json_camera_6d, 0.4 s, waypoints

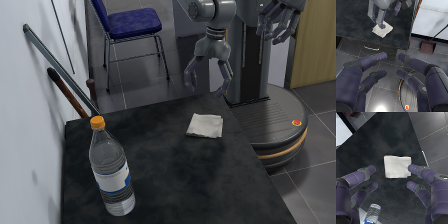R 129 -81 1191, -10 87 49, 95 22 -20, 72, tips 22 -46 176, 22 45 176, -22 45 176, -22 -45 176. L 346 -264 1217, -45 82 35, -40 -54 75, 23, tips 22 21 176, 22 -21 176, -22 -21 176, -22 21 176. Camera 817, -10 -78 -62
{"right": {"position": [0.129, -0.081, 1.191], "rotation": [0.279, -0.446, 0.850, 0.955, 0.223, -0.197], "gripper": 0.072, "thumb": [0.022, -0.046, 0.176], "index": [0.022, 0.045, 0.176], "middle": [-0.022, 0.045, 0.176], "ring": [-0.022, -0.045, 0.176]}, "left": {"position": [0.346, -0.264, 1.217], "rotation": [-0.800, -0.197, -0.566, -0.395, -0.536, 0.746], "gripper": 0.023, "thumb": [0.022, 0.021, 0.176], "index": [0.022, -0.021, 0.176], "middle": [-0.022, -0.021, 0.176], "ring": [-0.022, 0.021, 0.176]}}

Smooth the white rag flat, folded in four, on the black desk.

{"right": {"position": [0.132, -0.157, 1.187], "rotation": [0.277, -0.450, 0.849, 0.955, 0.228, -0.191], "gripper": 0.079, "thumb": [0.022, -0.049, 0.176], "index": [0.022, 0.049, 0.176], "middle": [-0.022, 0.050, 0.176], "ring": [-0.022, -0.049, 0.176]}, "left": {"position": [0.346, -0.264, 1.217], "rotation": [-0.800, -0.197, -0.566, -0.396, -0.536, 0.746], "gripper": 0.023, "thumb": [0.022, 0.021, 0.176], "index": [0.022, -0.021, 0.176], "middle": [-0.022, -0.021, 0.176], "ring": [-0.022, 0.021, 0.176]}}
